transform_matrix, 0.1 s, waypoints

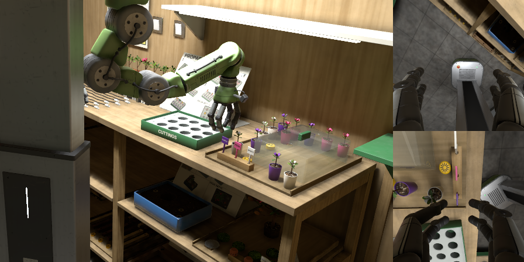R 313 -484 972, 0 0 -100, -81 59 0, 39, tips 18 -28 147, 18 27 146, -18 27 146, -18 -28 146. L 366 131 987, 0 0 -100, 0 -100 0, 126, tips 18 74 147, 18 -74 147, -18 -74 147, -18 74 147. Base. Camera -1182 -587 1473, 94 12 -33, 16 -98 8
right matrix: -0.593 -0.805 -0.001 0.313 -0.805 0.593 0.003 -0.484 -0.002 0.003 -1.000 0.972; gripper: 0.039; thumb: 0.018 -0.028 0.147; index: 0.018 0.027 0.146; middle: -0.018 0.027 0.146; ring: -0.018 -0.028 0.146
left matrix: 1.000 0.000 -0.002 0.366 0.000 -1.000 0.000 0.131 -0.002 0.000 -1.000 0.987; gripper: 0.126; thumb: 0.018 0.074 0.147; index: 0.018 -0.074 0.147; middle: -0.018 -0.074 0.147; ring: -0.018 0.074 0.147
base: 0.000 0.000 0.000

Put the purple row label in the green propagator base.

right matrix: -0.598 -0.801 -0.006 0.313 -0.801 0.598 -0.003 -0.485 0.006 0.003 -1.000 0.970; gripper: 0.037; thumb: 0.018 -0.026 0.147; index: 0.018 0.026 0.146; middle: -0.018 0.026 0.146; ring: -0.018 -0.027 0.146
left matrix: 1.000 0.000 -0.001 0.365 0.000 -1.000 0.000 0.132 -0.001 0.000 -1.000 0.987
base: 0.000 0.001 0.001
